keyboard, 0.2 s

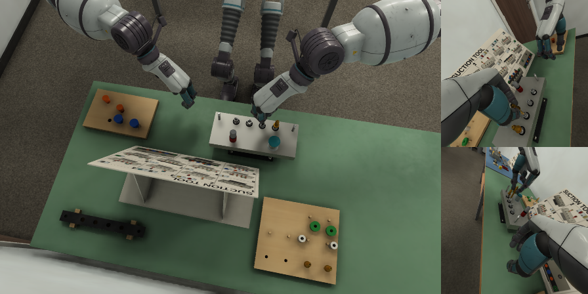R -157 872 515, 0 100 0, 73 0 -68, 32, tips 21 32 153, 34 84 155, 9 85 154. L 104 820 415, -2 100 -2, 83 3 56, 0, tips 21 -44 153, 24 -71 155, 9 -56 78. Base. Camera 1772, -3 93 36, 100 3 0

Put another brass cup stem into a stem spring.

L> f1 w1
